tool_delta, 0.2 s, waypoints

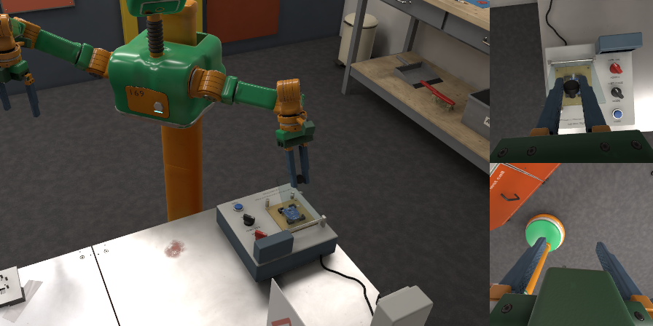R -561 702 1114, 0 100 0, -95 0 31, 80. L 169 779 945, 18 92 -34, -89 1 -46, 24. Camera 986, 2 61 79, 100 -4 0

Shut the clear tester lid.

R499501500500500500500 L484500500500499500497
